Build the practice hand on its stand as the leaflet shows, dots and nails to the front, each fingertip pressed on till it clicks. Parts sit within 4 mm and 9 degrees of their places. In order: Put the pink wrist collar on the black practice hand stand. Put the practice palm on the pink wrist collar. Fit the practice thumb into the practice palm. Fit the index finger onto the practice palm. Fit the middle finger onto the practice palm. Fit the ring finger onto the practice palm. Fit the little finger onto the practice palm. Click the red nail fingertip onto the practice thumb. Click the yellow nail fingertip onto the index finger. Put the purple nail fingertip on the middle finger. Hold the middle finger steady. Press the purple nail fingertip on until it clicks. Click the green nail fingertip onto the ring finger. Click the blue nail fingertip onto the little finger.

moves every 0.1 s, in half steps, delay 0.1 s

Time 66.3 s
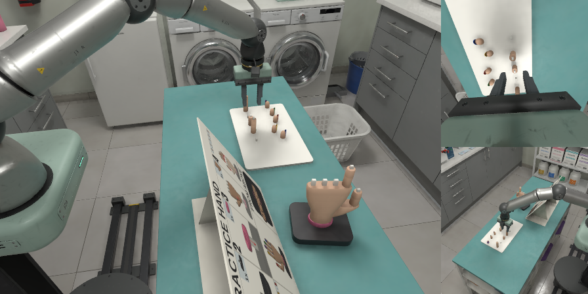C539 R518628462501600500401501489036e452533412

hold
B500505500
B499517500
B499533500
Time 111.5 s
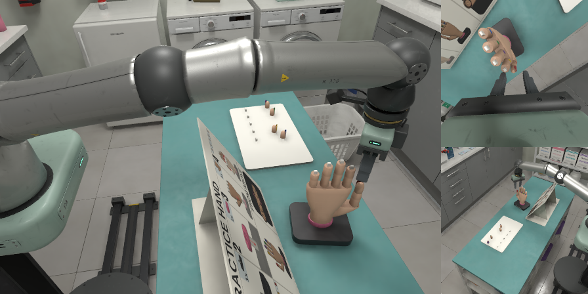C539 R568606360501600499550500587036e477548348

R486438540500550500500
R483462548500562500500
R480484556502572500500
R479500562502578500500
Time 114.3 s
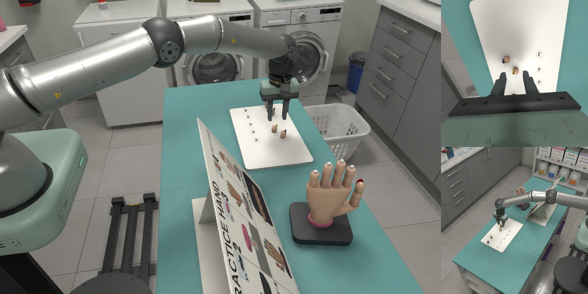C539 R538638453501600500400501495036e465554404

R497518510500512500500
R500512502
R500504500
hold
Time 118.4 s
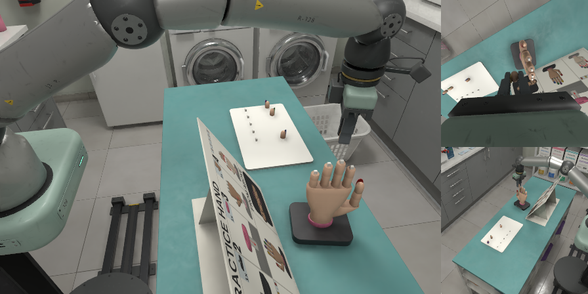C539 R558594367500600501481501402016e469524354

R512514457498478500500
R505522480500490500500
R501520494
R500512498
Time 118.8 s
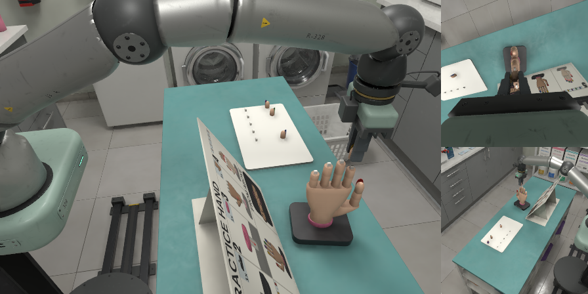C539 R560597359500600500495500400016e471527349

R500506500
hold
hold
R500500500
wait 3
R504508499
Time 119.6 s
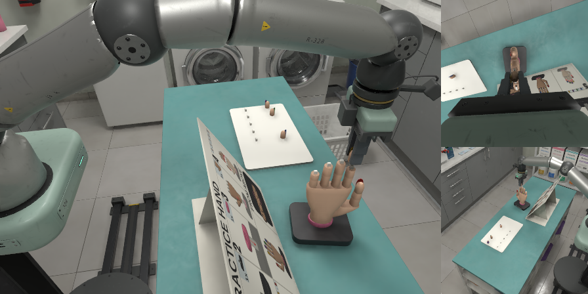C539 R560598359500600500494500400016e471528349

R506514499
R504514501
R500508500500502500500
R500506500
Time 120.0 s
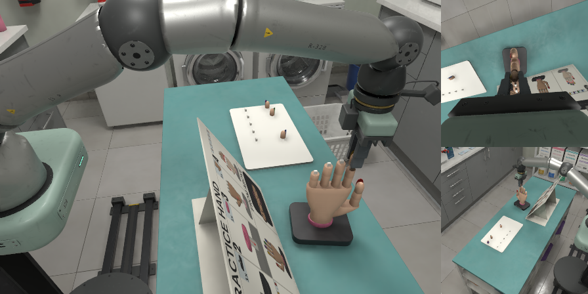C539 R561601359500600500494500400016e472530349

R500506500
R500506500
R500506500
R500510500
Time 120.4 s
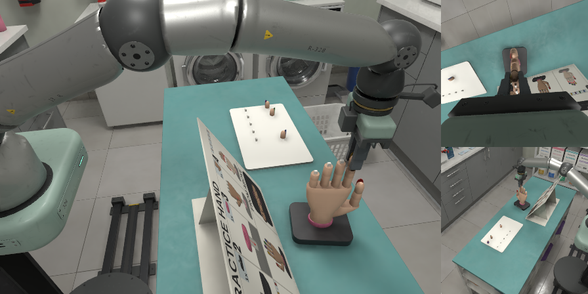C539 R560602359500600500493500400016e472530349

R500514500
R498518500
R498522500
R498520500
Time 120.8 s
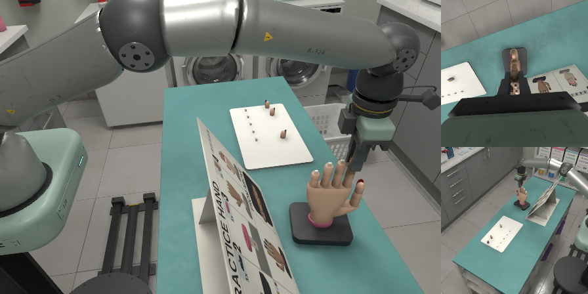C539 R561603359501600500493500400016e472530349

R498520502
hold
hold
R498520500
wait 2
R498512502
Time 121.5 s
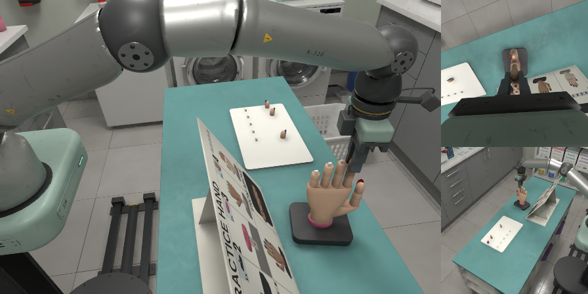C539 R561604359501600500493500400016e472530349

R498506502502500502520
R498504500
hold
hold
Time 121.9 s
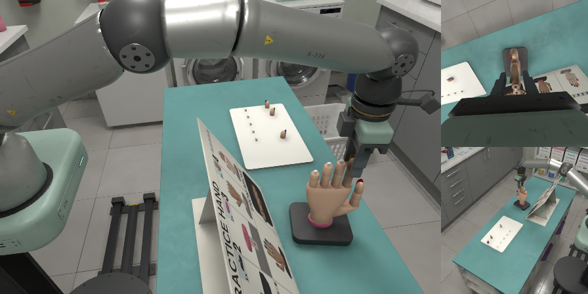C539 R560604359500600501493501400036e472530348

R502496502
R502486500
R500474500
R497456504500498500500
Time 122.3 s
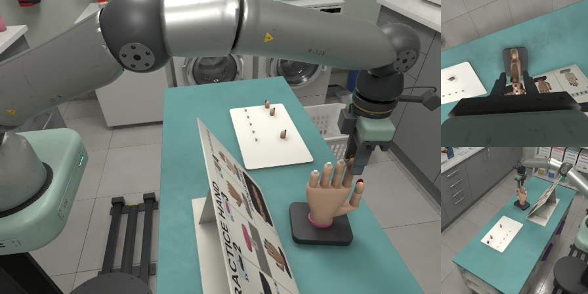C539 R560602359500600501493501400036e472530349

R497446510500496500500
R495456520500490500500
R493474533500482500500
R487494551498474500500
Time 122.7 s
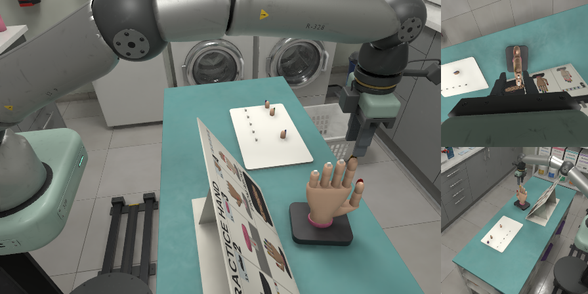C539 R560592362500600501499501400036e470527350

R483510562498468500500
R483522566500466502500
R484530568500466500500e500502516
R484538568500466500500e502504516
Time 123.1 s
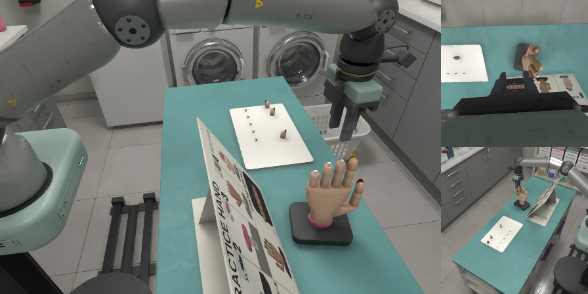C539 R556595376500600500524500403036e469524355

R482540568500466500500e503506523
R482542570500466500500
R482546570500466500500
R484548570500464500500
